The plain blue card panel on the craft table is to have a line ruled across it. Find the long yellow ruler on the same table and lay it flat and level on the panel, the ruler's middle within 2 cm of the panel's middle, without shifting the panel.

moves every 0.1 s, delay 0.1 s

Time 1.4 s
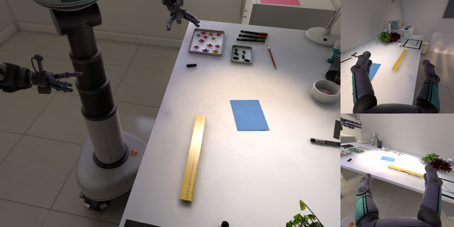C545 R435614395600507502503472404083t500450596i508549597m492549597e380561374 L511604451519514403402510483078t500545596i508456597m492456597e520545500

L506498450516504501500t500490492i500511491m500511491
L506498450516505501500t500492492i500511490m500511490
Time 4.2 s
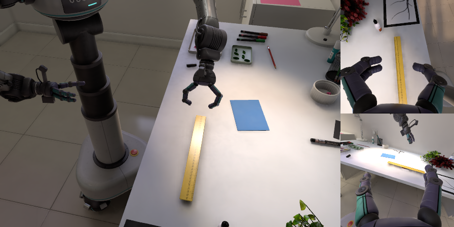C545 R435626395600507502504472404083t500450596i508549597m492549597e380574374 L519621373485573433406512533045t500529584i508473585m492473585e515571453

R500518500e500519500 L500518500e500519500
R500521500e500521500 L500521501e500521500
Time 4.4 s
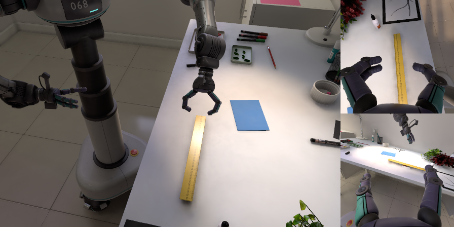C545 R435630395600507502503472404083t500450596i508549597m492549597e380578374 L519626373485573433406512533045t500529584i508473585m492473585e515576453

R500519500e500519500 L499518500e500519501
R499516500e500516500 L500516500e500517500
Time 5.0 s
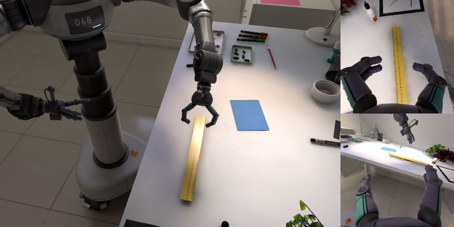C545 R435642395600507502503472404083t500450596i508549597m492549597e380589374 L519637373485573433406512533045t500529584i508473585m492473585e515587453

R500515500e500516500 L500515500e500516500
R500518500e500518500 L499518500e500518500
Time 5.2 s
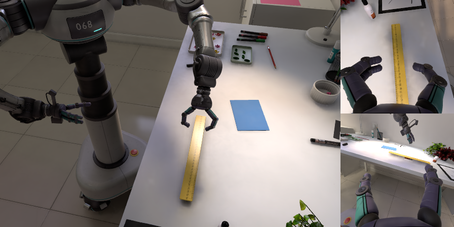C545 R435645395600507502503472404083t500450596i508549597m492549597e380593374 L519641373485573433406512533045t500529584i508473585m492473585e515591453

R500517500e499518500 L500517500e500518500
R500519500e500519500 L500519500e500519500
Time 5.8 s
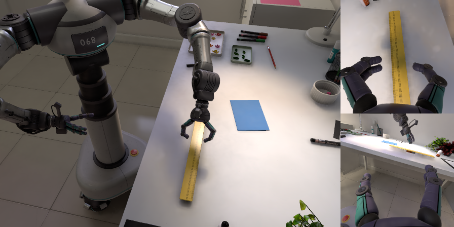C545 R435658395600507502503472404083t500450596i508549597m492549597e380605374 L519653373485573433406512533045t500529584i508473585m492473585e515603453

R500505500 L500504500
hold
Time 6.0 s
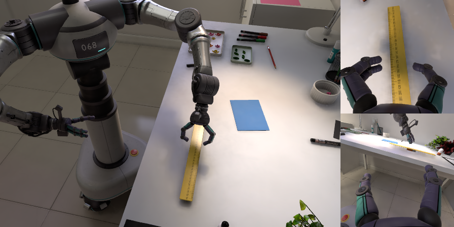C545 R435659395600507501503472404083t500450596i508549597m492549597e380606374 L519655373485573433406512533045t500529584i508473585m492473585e515605453

hold
hold
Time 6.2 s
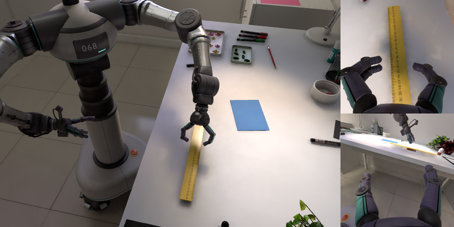C545 R435660395600507502503472404083t500450596i508549597m492549597e380606374 L519655373485573433406512533045t500529584i508473585m492473585e515605453

hold
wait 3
L499506497
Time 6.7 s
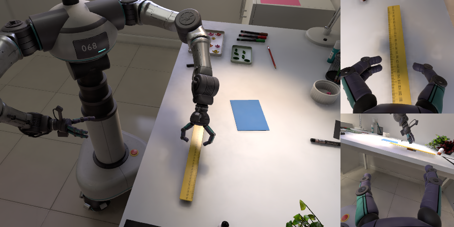C545 R435660395600507502503472404083t500450596i508549597m492549597e380606374 L519655373485573433406512533045t500529584i508473585m492473585e515605453

L499512494
L499516493
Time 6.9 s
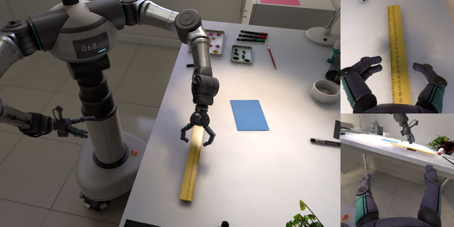C545 R435660395600507502503472404083t500450596i508549597m492549597e380606374 L519657372485573433407512533045t500529584i508473585m492473585e514607452

L499516493500499499500
L499512495
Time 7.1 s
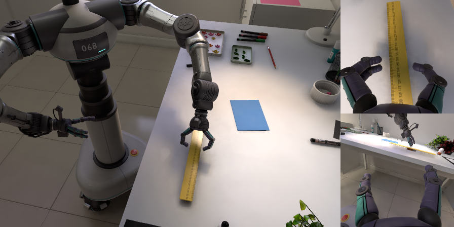C545 R435660395600507502503472404083t500450596i508549597m492549597e380606374 L519661371485573433406512533045t500529584i508473585m492473585e513610450

L499508497
hold
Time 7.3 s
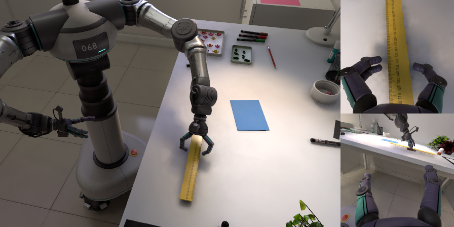C545 R435660395600507502503472404083t500450596i508549597m492549597e380606374 L519663370486573433406513533045t500529584i508473585m492473585e512612449

hold
hold
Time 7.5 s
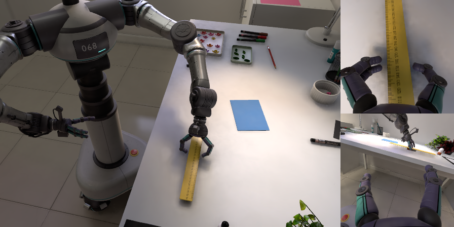C545 R435660395600507502503472404083t500450596i508549597m492549597e380606374 L519664370486573433406512533045t500529584i508473585m492473585e512612448

Lt500496500i500503500m500503500
Lt500492500i500507500m500507500
Lt500489500i500510500m500510500
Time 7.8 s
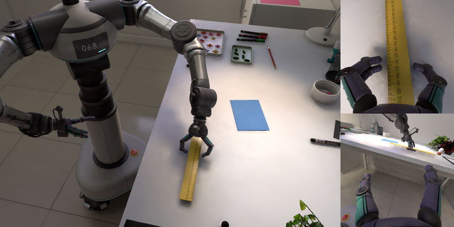C545 R435660395600507502503472404083t500450596i508549597m492549597e380606374 L519664370486573433406512533042t500527584i508474585m492474585e512612448

Lt500490500i500512500m500512500
Lt500493500i500505500m500505500
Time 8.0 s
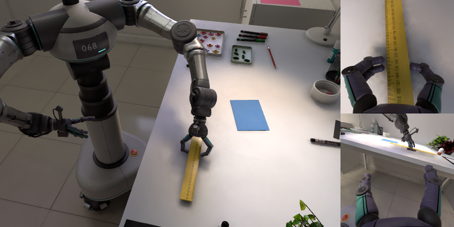C545 R435660395600507502503472404083t500450596i508549597m492549597e380606374 L519664370486573433406512533031t500521585i508479585m492479585e512612448

Lt500506499i500505499m500500499
Lt500504498i500501499m500503498
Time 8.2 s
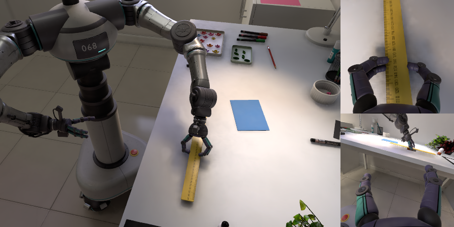C545 R435660395600507502503472404083t500450596i508549597m492549597e380606374 L519663370486573433406513533027t500520586i508484585m492479586e512612448

Lt500501497i500502498m500506497
Lt500494497i500505498m500509497
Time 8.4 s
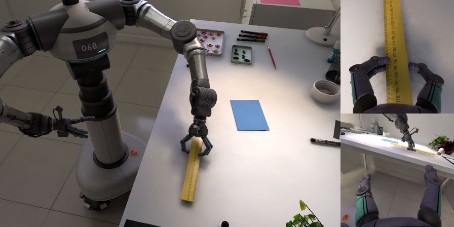C545 R435660395600507502503472404083t500450596i508549597m492549597e380606374 L519664370486573433406513533030t500524584i508485584m492480585e512612448

hold
Lt500494499i500505500
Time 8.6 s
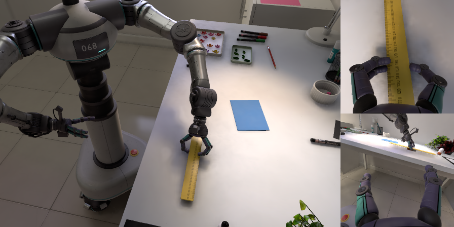C545 R435660395600507502503472404083t500450596i508549597m492549597e380606374 L519664370486573433406512533027t500522583i508487583m492482584e512612448

Lt500494499i500503500m500508498
Li500502500m500509498
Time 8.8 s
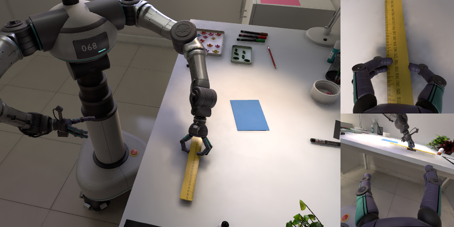C545 R435660395600507502503472404083t500450596i508549597m492549597e380606374 L519664370486573433406512533025t500522583i508490583m492481585e512612448

Li500502500
hold
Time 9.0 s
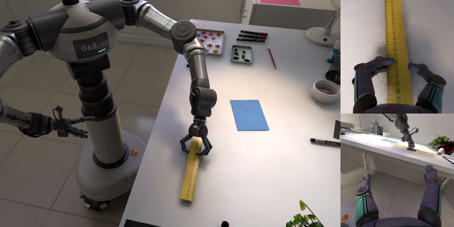C545 R435660395600507502503472404083t500450596i508549597m492549597e380606374 L519664370486573433406513533024t500521584i508491583m492481585e512612448

L501497501
L502492503
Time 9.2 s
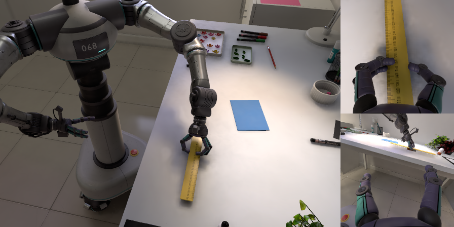C545 R435660395600507502503472404083t500450596i508549597m492549597e380606374 L519663370486573433406513533024t500521584i508492583m492481586e512611449

L508487508500499500500
L518484516500498500500
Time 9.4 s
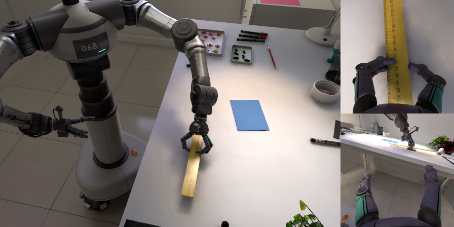C545 R435660395600507502503472404083t500450596i508549597m492549597e380606374 L520660371487573433406513532024t500521584i508492583m492481586e513609451

L528484524500495500500
L535486530500493500500
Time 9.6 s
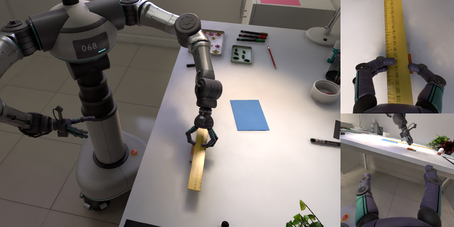C545 R435660395600507502503472404083t500450596i508549597m492549597e380606374 L526657376489573433405513529023t500521584i508492583m492481586e517607456

L538489533500492501500
L539493534500492501500
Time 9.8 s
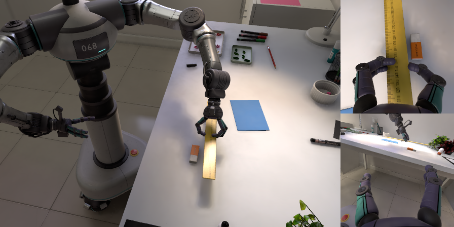C545 R435660395600507502503472404083t500450596i508549597m492549597e380606374 L535654384493573432403512523023t500521584i508492583m492481586e520605462

L540496534500492500500
L540497534500492500500
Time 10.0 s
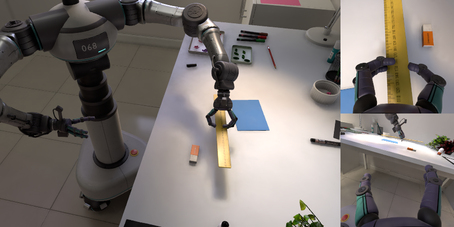C545 R435660395600507502503472404083t500450596i508549597m492549597e380606374 L544653391497573432402512517023t500521584i508492583m492481586e522606468

L540499535500491500500m500510496
L540502535500491500500
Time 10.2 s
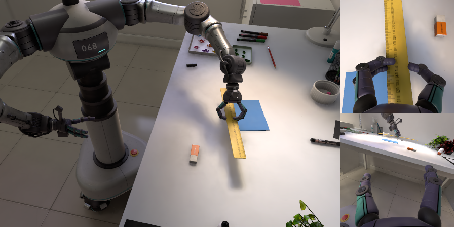C545 R435660395600507502503472404083t500450596i508549597m492549597e380606374 L553653399502573432401512510023t500521584i508492583m492481586e523606473

L537505532500492500500
L532507527500493500500
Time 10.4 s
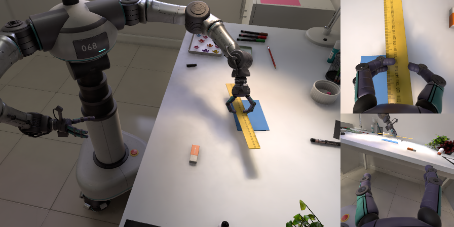C545 R435660395600507502503472404083t500450596i508549597m492549597e380606374 L561654406506573432401512504023t500521584i508492583m492481586e523608476

L524509520500495500500
L514510512
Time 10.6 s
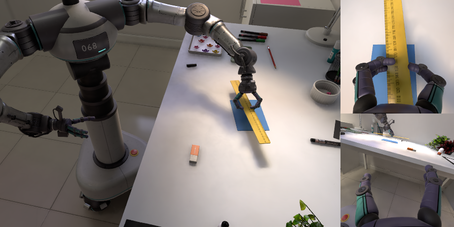C545 R435660395600507502503472404083t500450596i508549597m492549597e380606374 L567656411508573432401511500023t500521584i508492583m492481586e523611476

L506507506501499499500
L502503502
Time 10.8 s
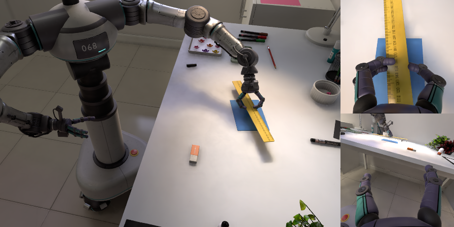C545 R435660395600507502503472404083t500450596i508549597m492549597e380606374 L569658413509573433401512499023t500521584i508492583m492481586e523612475

L500500500500500500500
hold
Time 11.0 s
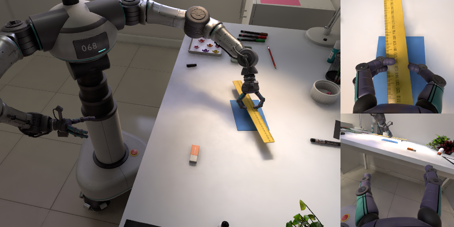C545 R435660395600507502503472404083t500450596i508549597m492549597e380606374 L569658413509573433401512499023t500521584i508492583m492481586e523612475

L500500500
hold
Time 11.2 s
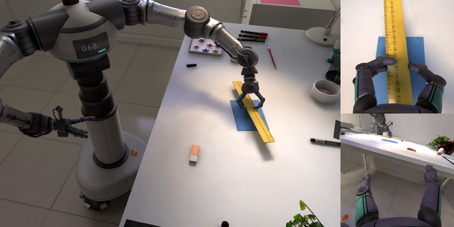C545 R435660395600507502503472404083t500450596i508549597m492549597e380606374 L569658413509573433401512499023t500521584i508492583m492481586e523612475

hold
L500502500
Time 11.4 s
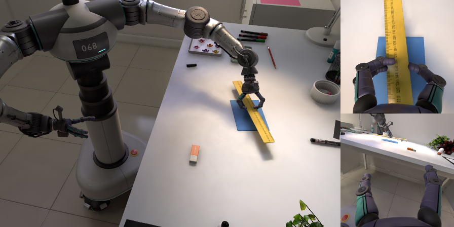C545 R435660395600507502503472404083t500450596i508549597m492549597e380606374 L569658413509573433401512499023t500521584i508492583m492481586e523612475

L500505500
L499508501
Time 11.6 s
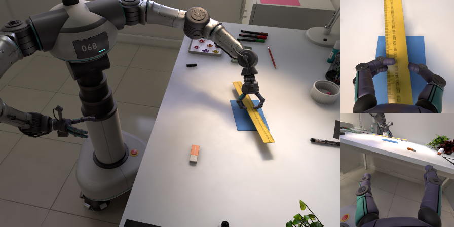C545 R435660395600507502503472404083t500450596i508549597m492549597e380606374 L569660413509573433401512499023t500521584i508492583m492481586e523613474

L499510501
L500510500
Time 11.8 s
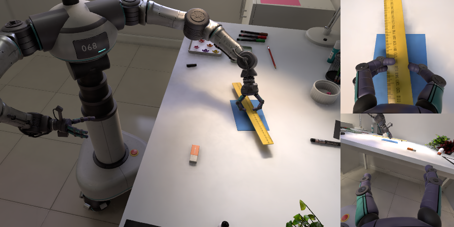C545 R435660395600507502503472404083t500450596i508549597m492549597e380606374 L569662413509573433401512499023t500521584i508492583m492481586e522614474

L500508499
L499505500
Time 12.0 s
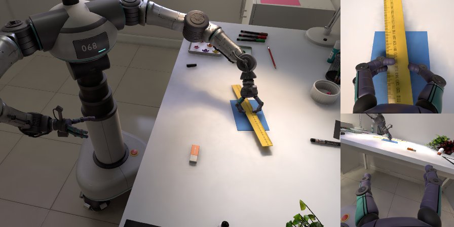C545 R435660395600507502503472404083t500450596i508549597m492549597e380606374 L569664413509573433401512499023t500521584i508492583m492481586e522615473

L500502500
L500501500e499505502
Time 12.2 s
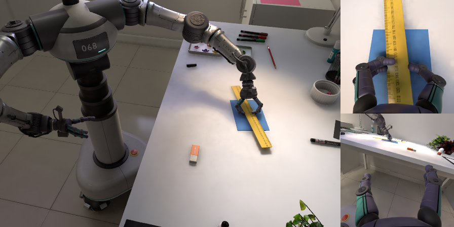C545 R435660395600507502503472404083t500450596i508549597m492549597e380606374 L569664413509573433401512499023t500521584i508492583m492481586e522616473

Le499504503
hold
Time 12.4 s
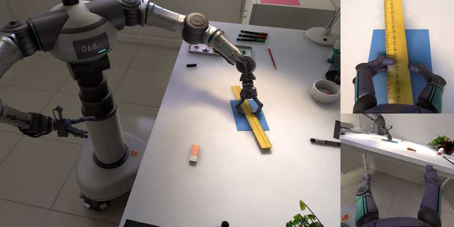C545 R435660395600507502503472404083t500450596i508549597m492549597e380607374 L569665413509573433401512499023t500521584i508492583m492482586e522617473

hold
Lt500496499m500508497
Lt500499500m500503499
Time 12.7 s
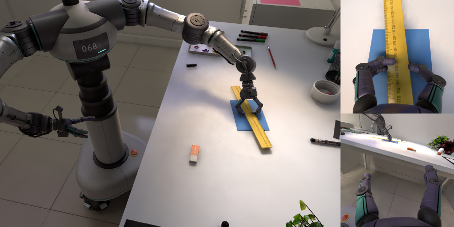C545 R435660395600507502503472404083t500450596i508549597m492549597e380606374 L569665413509573433401512499024t500521584i508492583m492482585e522617473

Lt500501500m500500501
Li500499500m500499500
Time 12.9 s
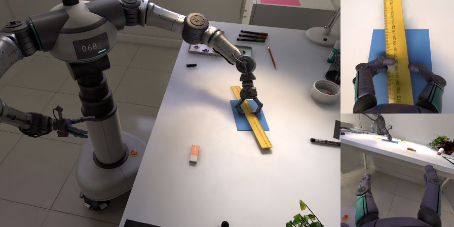C545 R435660395600507502503472404083t500450596i508549597m492549597e380606374 L569665413509573433401512499024t500522584i508492583m492481586e522617473

Lt500500499i500498500m500499500
Lt500501499m500498500
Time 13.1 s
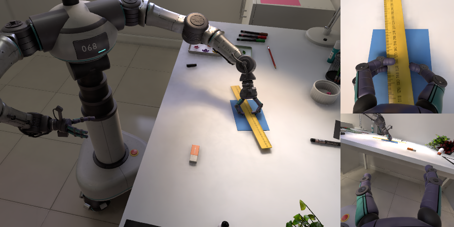C545 R435660395600507502503472404083t500450596i508549597m492549597e380606374 L568665413509573433401512499026t500523584i508492583m492481586e522617473

Lt500503499i500496500m500496500
Lt500506500i500491501m500492500
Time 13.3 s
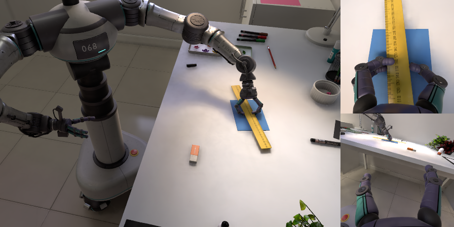C545 R435660395600507502503472404083t500450596i508549597m492549597e380606374 L569665413509573433401512499027t500524584i508490583m492480586e522617473

Lt500507500i500484501m500489500
Lt500504500i500485501m500493500
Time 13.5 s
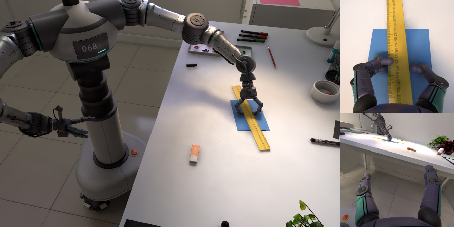C545 R435660395600507502503472404083t500450596i508549597m492549597e380606374 L569665413509573433401512499035t500527584i508486584m492476586e522617473

Lt500501500m500497500
Lm500501499
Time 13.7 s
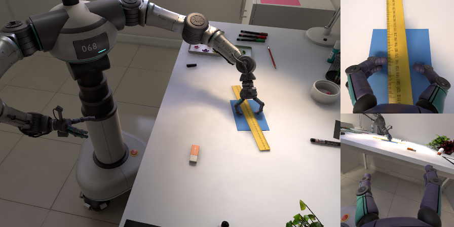C545 R435660395600507502503472404083t500450596i508549597m492549597e380606374 L569665413509573433401512499044t500530584i508476584m492471586e522617473

hold
Lt500499500
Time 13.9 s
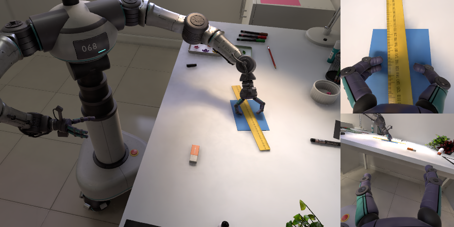C545 R435660395600507502503472404083t500450596i508549597m492549597e380606374 L569665413509573433401512499045t500529584i508473584m492472585e522617473

L500498500
L500491501
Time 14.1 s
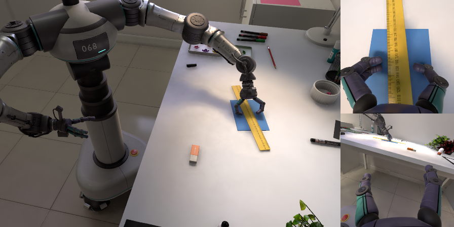C545 R435660395600507502503472404083t500450596i508549597m492549597e380606374 L569664413509573433401512499044t500529584i508473584m492473585e522617473

L498482502
L494470504
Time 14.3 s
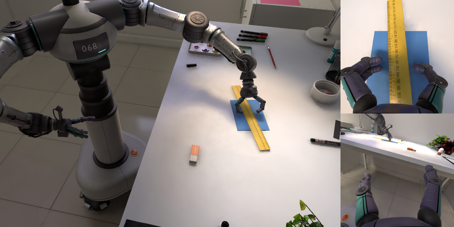C545 R435660395600507502503472404083t500450596i508549597m492549597e380606374 L568661413509573433401512499044t500528584i508473584m492473585e523614476

L489461508
L482463513
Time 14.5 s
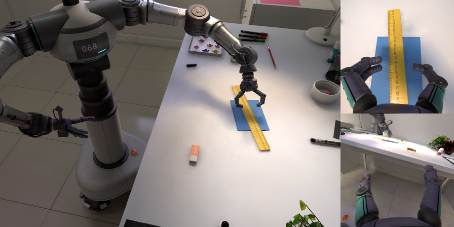C545 R435660395600507502503472404083t500450596i508549597m492549597e380606374 L566652415509573433401512499044t500528584i508473584m492473585e524609482

L477469516
L480479513
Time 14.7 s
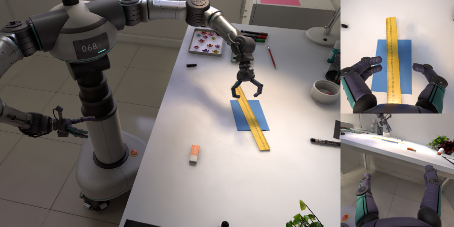C545 R435660395600507502503472404083t500450596i508549597m492549597e380606374 L561645418510573433401512499044t500528584i508473584m492473585e524605491

L486489509
L493495504
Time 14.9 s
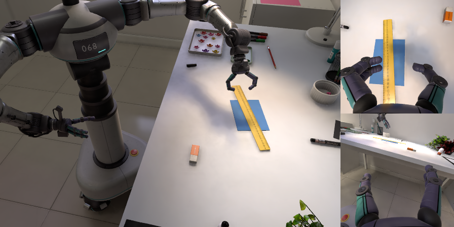C545 R435660395600507502503472404083t500450596i508549597m492549597e380606374 L558643420510573433401512499044t500528584i508473584m492473585e523604495

L498498501
hold
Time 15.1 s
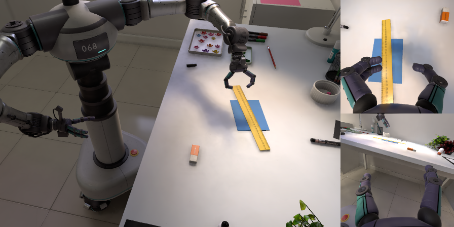C545 R435660395600507502503472404083t500450596i508549597m492549597e380606374 L557642420509573433401512499044t500528584i508473584m492473585e523604495

hold
hold
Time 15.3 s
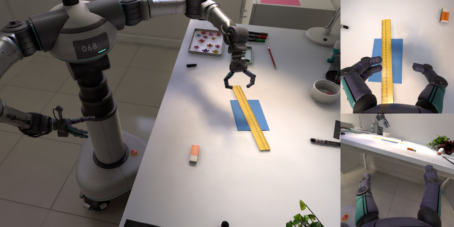C545 R435660395600507502503472404083t500450596i508549597m492549597e380606374 L557642421509573433401512499044t500528584i508473584m492473585e523604495

hold
hold
